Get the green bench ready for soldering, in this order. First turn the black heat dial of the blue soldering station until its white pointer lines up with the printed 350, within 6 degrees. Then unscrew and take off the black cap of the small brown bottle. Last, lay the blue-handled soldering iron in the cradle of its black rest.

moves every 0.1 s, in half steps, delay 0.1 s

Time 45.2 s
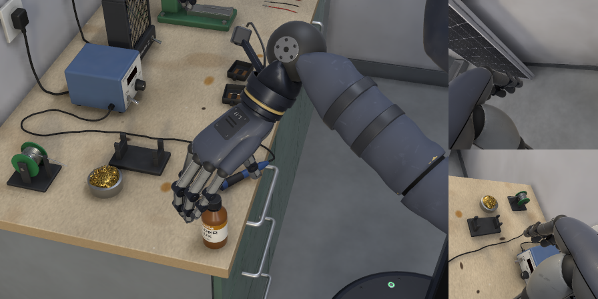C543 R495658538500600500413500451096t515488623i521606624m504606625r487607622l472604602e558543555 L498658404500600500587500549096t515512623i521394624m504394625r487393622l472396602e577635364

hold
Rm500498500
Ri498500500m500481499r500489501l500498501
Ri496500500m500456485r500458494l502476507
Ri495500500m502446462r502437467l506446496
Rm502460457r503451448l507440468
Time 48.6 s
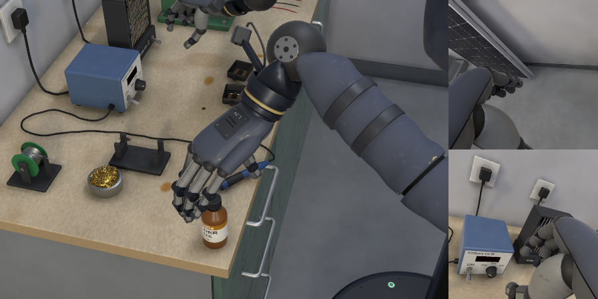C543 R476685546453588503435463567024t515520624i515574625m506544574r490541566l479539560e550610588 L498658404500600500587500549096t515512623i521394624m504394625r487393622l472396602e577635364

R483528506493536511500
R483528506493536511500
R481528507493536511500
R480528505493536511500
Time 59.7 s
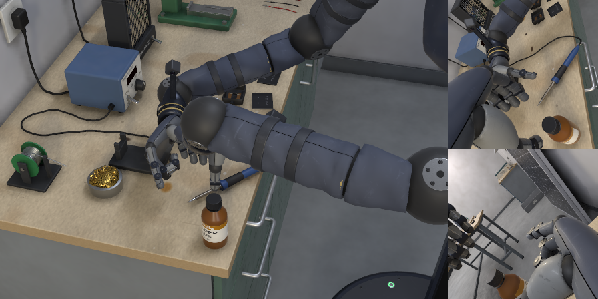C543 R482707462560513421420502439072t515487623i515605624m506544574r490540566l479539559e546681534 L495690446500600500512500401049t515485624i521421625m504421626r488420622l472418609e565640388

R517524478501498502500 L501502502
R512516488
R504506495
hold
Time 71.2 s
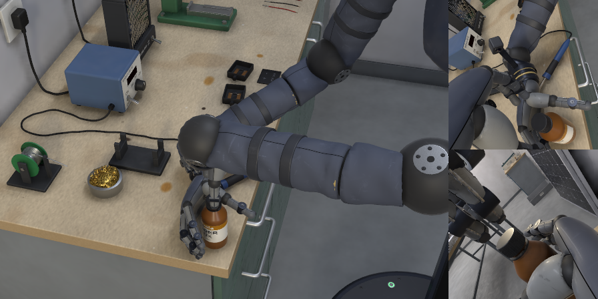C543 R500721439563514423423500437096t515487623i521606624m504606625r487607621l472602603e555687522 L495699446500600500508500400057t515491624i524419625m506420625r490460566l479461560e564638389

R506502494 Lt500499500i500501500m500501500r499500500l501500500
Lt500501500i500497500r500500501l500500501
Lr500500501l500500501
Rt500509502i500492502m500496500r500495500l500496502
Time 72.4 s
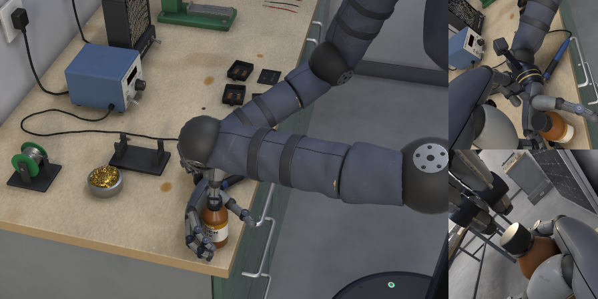C543 R502722437563514423423500437078t515501625i521592626m504596625r487593621l473584611e556687521 L495699446500600500508500400050t515485624i523421625m506421625r490460566l479461560e564638389

Rt500504500i500496500m500495500r500495500
Rt500504500i500496500m500495500r500495500
Ri500496500m500495500r500495500
Rt500504500i500496500m500495500r500495500
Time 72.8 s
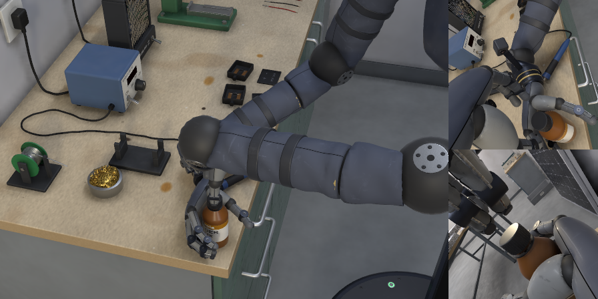C543 R502722437563514423423500437067t515506625i521587626m504589625r487586621l473589609e556687521 L495699446500600500508500400050t515485624i523421625m506421625r490460566l479461560e564638389

Rt500504500i500496500m500495500r500495500
Ri500496500m500495500r500495500
Rt500504500i500495500m500495500r500495500
Rt500504500i500495500m500495500r500495500
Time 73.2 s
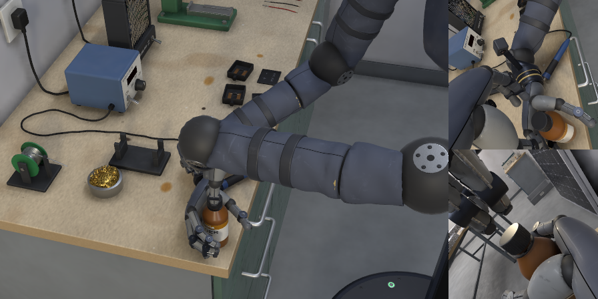C543 R502722437563514423423500437057t515510625i521582626m504583625r488580621l473589609e556687521 L495699446500600500508500400050t515485624i523421625m506421625r490460566l479461560e564638389

Rt500504500i500495500m500495500r500495500
Rt500504500i500494500m500495500r500495500
Rt500504500i500494500m500495500r500495500
Rt500504500i500494500m500495500r500495500
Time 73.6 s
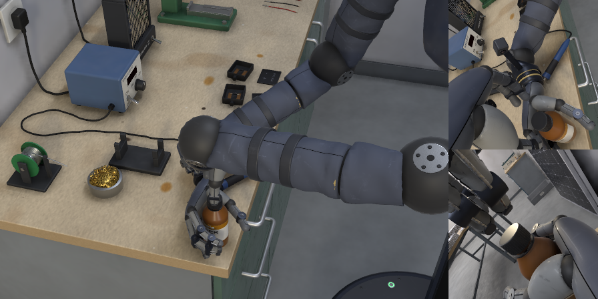C543 R502722437563514423423500437046t515515625i521575626m504576625r488574621l473589609e556687521 L495699446500600500508500400050t515485624i523421625m506421625r490460566l479461560e564638389

Rt500504500i500494500m500495500r500495500
Rt500504500i500494500m500495500r500495500
Rt500505500i500494500m500495500r500495500
Rt500505500i500494500m500495500r500495500
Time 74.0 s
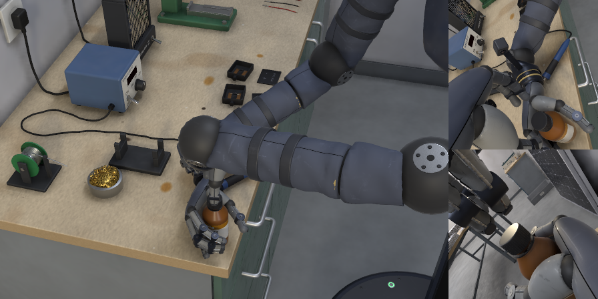C543 R502722437563514423423500437034t515519625i521568626m504570625r488567621l473589609e556687521 L495699446500600500508500400050t515485624i523421625m506421625r490460566l479461560e564638389

Rt500505500i500494500m500495500r500495500
Rt500505500i500493500m500495500r500495500
Rt500505500i500493500m500495500r500495500
Rt500499500i500499500m500495500r500495500
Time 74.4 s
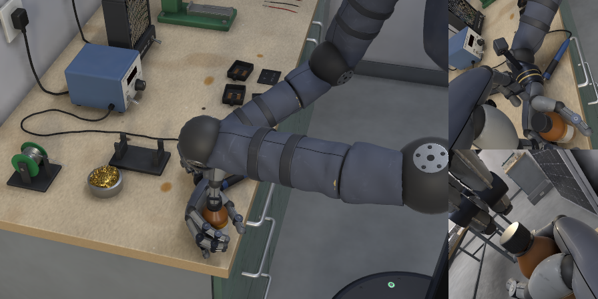C543 R502722437563514423423500437022t515525625i521560626m504564626r488561621l473589609e556687521 L495699446500600500508500400050t515485624i523421625m506421625r490460566l479461560e564638389

R500502500i500500499m500495500r500495500
R500506500m500494500r500495500
Rm500494500r500495500
Rm500494500r500496500
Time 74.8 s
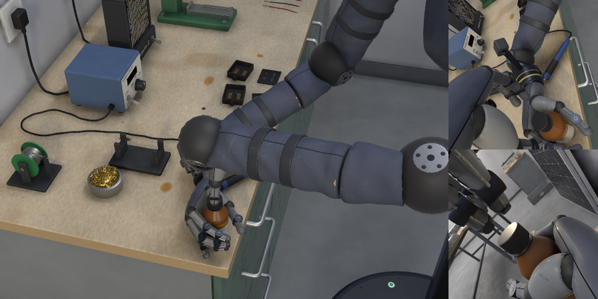C543 R502722437563514423423500437019t515524625i521559625m504557626r488555622l472589609e556687521 L495699446500600500508500400050t515485624i523421625m506421625r490460566l479461560e564638389

Rt500510498i500496499m500498499r500498500
Rt502528491i499487495m500495496l501500500
Rt504541481i499479490m500492494l500499500 L500502500
Rt505537480i499479489m500491494 L501516502
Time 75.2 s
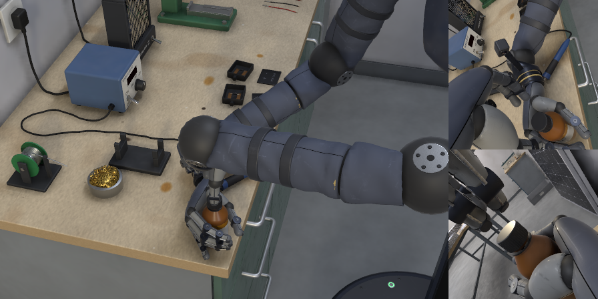C543 R502723437563514423423500437004t516533623i521555624m504551624r488551622l472589609e556687521 L495699446500600500508500400050t515485624i523421625m506421625r490460566l479461560e564638389

Rt504529485i500481491m500494497r501493497l500499500 L502530503
Rt504527487m501497499r501492496l500498501 L502538503
Rr501494497 L500534504
Rt503529485i499484492r500498499 L499524503
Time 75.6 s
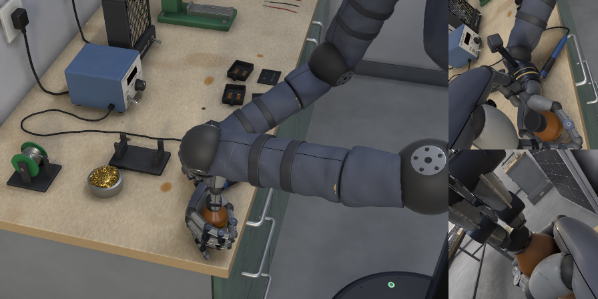C543 R502723437563514423423500437000t516540620i521550622m504545620r488548620l472588610e556687521 L495704446500600500508500400050t515485624i523421625m506421625r490460566l479461560e564641391

Ri498486493l501501500 L500514500
hold
hold
L500500500t500495500i500504500m500504500
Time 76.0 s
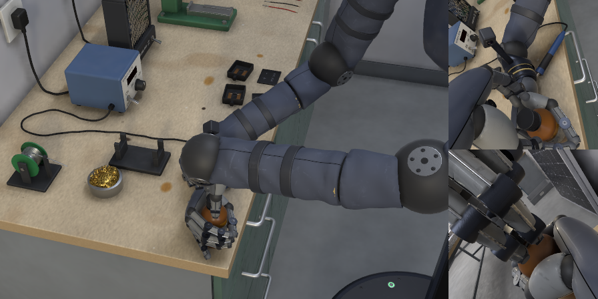C543 R502723437563514423423500437000t516539620i522549622m505545621r488548619l472587610e556687521 L495708446500600500508500400050t515485624i523421625m506421625r490460566l479461560e564643393

Lt500487500i500512500m500512500
Lm500512500
Lt500489500i500512500m500512500
Rt503529485r501497499 Lt500490500i500512500m500512500
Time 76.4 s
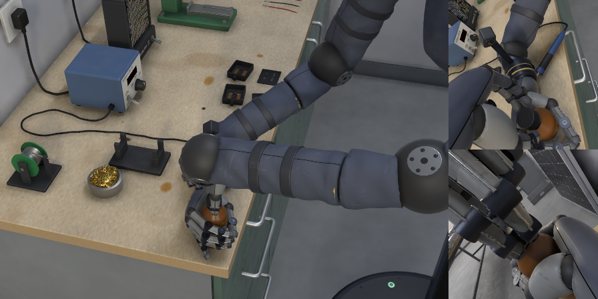C543 R502723437563514423423500437000t516539620i523549621m505545621r488548620l473587610e556687521 L495708446500600500508500400029t515475624i523431625m506431625r490460566l479461560e564643393

Lt500498499i500501499m500501499
Lt502480493i499507497m500507496r500500498l500500498
Lt504463482i497514493m499514491r500500497l501500497
Lt506457477i497520491m499519489r500500497
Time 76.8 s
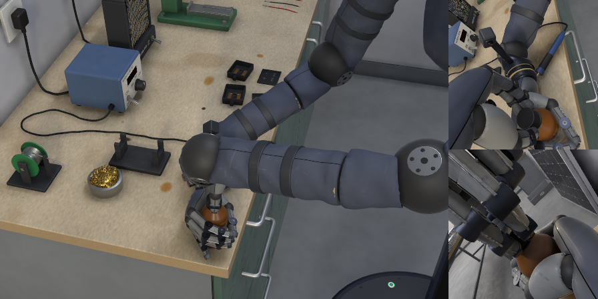C543 R502723437563514423423500437000t516539620i523549621m505545621r489548620l473587610e556687521 L495708446500600500508500400021t515472624i524436625m506436625r490460566l478461559e564643393

Lt506460479r500500497l501499497
Lt506458478i497523491m499522490r500500497
Rt503528486r500497498l500501500 Lr500500497l500500498
Li496523491r500500497l500500498
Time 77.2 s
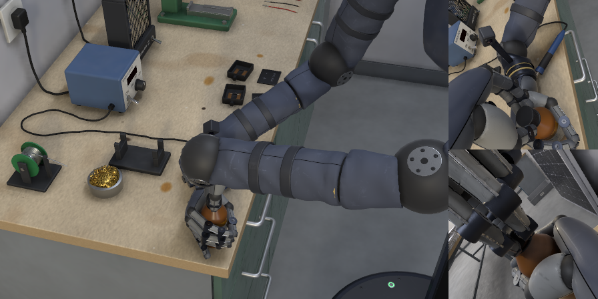C543 R502722437563514423423500437000t516539620i523549621m505545621r489548620l473587610e556687521 L495708446500600500508500400018t515469623i524436624m505437624r490460562l479460555e564643393

L501498502500494500500
L500498500500466500500t507458477m503518490r500499497l500499498e512496458
L499500498500436500500
L502498499501422502500i494524490l500499498
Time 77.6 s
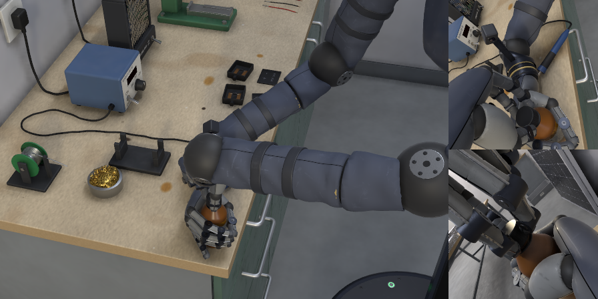C543 R502723437563514423422500437000t516539620i523549621m505545621r489547619l473588610e556688521 L495708446500600499518499402015t513469623i526437625m501441624r490460559l479460553e565642390

L502498499501424502500r500499499
L501500502500430500500e516500469
Ri497487494 L498500501500438500500e517520485
Ri496486493 L499498503503462501500t517460478i502526489m505513493r499499499
